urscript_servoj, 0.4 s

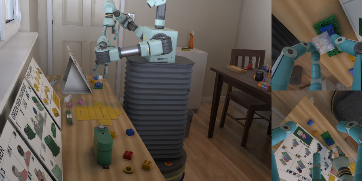R joints 117 70 -81 121 -124 150 64, 334 -353 326, -1 1 -100, -38 92 1, 83, tips 0 -50 147, 43 24 147, -43 25 147. L joints 77 4 -83 105 -144 123 55, 383 -65 88, 0 0 -100, 100 -3 0, 18, tips 0 36 147, 5 -6 146, -6 -6 146. Torso joints 256. Base. Camera 526 1922 598, -18 -94 -29, -98 17 7
servoj([2.0463, 1.2176, -1.4163, 2.1111, -2.1577, 2.6101, 1.1174]) # right
rq_move(105) # right
set_thumb([0.000, -0.050, 0.147]) # right
set_index([0.043, 0.024, 0.147]) # right
set_middle([-0.043, 0.025, 0.147]) # right
servoj([1.3449, 0.0706, -1.4498, 1.8410, -2.5088, 2.1505, 0.9634]) # left
rq_move(222) # left
set_thumb([0.000, 0.036, 0.147]) # left
set_index([0.005, -0.006, 0.146]) # left
set_middle([-0.006, -0.006, 0.146]) # left
set_torso([0.256])
set_base([0.000, 0.000, 0.0000])

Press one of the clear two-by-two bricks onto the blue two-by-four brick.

servoj([2.0598, 1.2109, -1.4206, 2.1032, -2.1599, 2.6226, 1.1093]) # right
set_index([0.043, 0.025, 0.147]) # right
set_middle([-0.043, 0.024, 0.147]) # right
servoj([1.3521, -0.1062, -1.5009, 1.6323, -2.4812, 2.0575, 0.9206]) # left
rq_move(248) # left
set_thumb([0.000, 0.019, 0.141]) # left
set_index([-0.008, 0.005, 0.135]) # left
set_middle([0.009, 0.006, 0.135]) # left
set_torso([0.252])
set_base([0.000, 0.000, -0.0002])
